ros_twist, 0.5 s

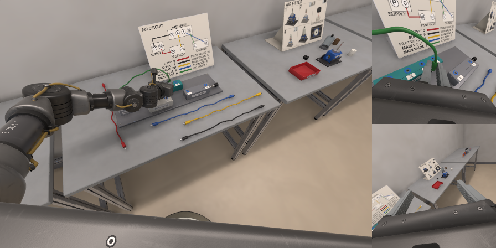R 422 -534 503, 93 -29 -21, -30 -95 -5, 110. L 762 144 111, 89 -24 -39, -26 -97 0, 13. Base. Head 5 54. Camera 123 6 656, 58 5 -81, 8 -100 0

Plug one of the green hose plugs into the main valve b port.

right_twist: {linear: {x: 0.000, y: 0.000, z: 0.000}, angular: {x: 0.00, y: 0.00, z: 0.00}}
right_gripper: {position: 0.110}
left_twist: {linear: {x: 0.061, y: -0.017, z: -0.009}, angular: {x: 0.00, y: 0.00, z: 0.00}}
left_gripper: {position: 0.000}
cmd_vel: {linear: {x: 0.000, y: 0.000}, angular: {z: 0.000}}
head: {pan: 0.00, tilt: 0.00}
